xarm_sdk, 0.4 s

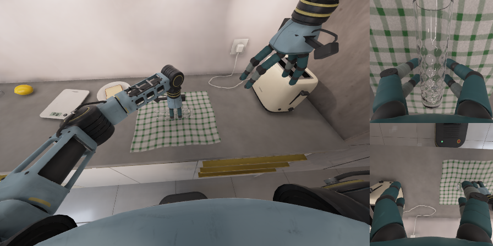R 399 -282 315, 0 0 -100, 0 100 0, 112, tips 19 -66 131, 19 66 131, -19 66 131, -19 -66 131. L 528 -8 32, 1 0 -100, 100 0 1, 45, tips 18 32 131, 19 -29 131, -19 -29 131, -19 32 131. Base. Camera 125 -10 536, 56 -6 -83, -11 -99 0
right.set_servo_cartesian([399.0, -282.0, 314.7, 179.9, -0.1, 179.9])
right.set_gripper_position(850)
right.move_thumb(18.6, -65.8, 131.2)
right.move_index(18.6, 65.7, 131.2)
right.move_middle(-18.6, 65.7, 131.2)
right.move_ring(-18.6, -65.7, 131.2)
left.set_servo_cartesian([528.3, -8.2, 31.9, 179.7, -0.2, 89.9])
left.set_gripper_position(342)
left.move_thumb(18.5, 32.1, 130.6)
left.move_index(18.6, -29.1, 131.1)
left.move_middle(-18.6, -28.9, 131.1)
left.move_ring(-18.6, 32.1, 131.1)
base.move(0.0, 0.0, 0.0)

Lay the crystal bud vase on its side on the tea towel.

right.set_servo_cartesian([398.9, -281.8, 314.8, 180.0, -0.1, 179.9])
left.set_servo_cartesian([528.1, -8.2, 31.0, 179.6, -0.2, 89.9])
left.set_gripper_position(519)
left.move_thumb(18.5, 46.1, 130.8)
left.move_index(18.6, -45.9, 131.3)
left.move_middle(-18.6, -45.7, 131.2)
left.move_ring(-18.6, 46.2, 131.1)
base.move(0.0, 0.2, 0.0)
